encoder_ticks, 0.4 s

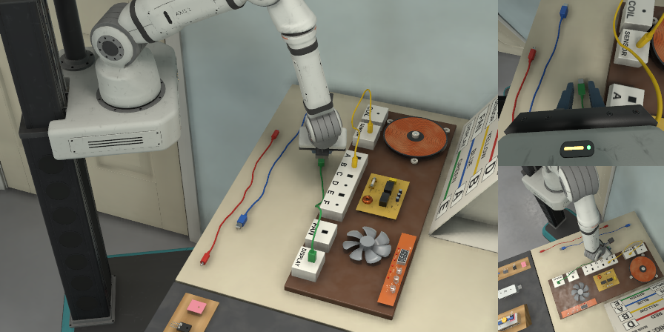R joints 25 55 111 -122 -41 22, 513 -73 52, 10 57 -82, 98 -18 -1, 27. Torso joints 614. Base. Camera 227 -1627 1399, 5 75 -66, 99 -10 -4
2331,2673,3310,662,1580,2299,27,614,0,0,2048

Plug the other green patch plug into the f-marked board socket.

2358,2742,3269,696,1530,2227,27,614,0,0,2048
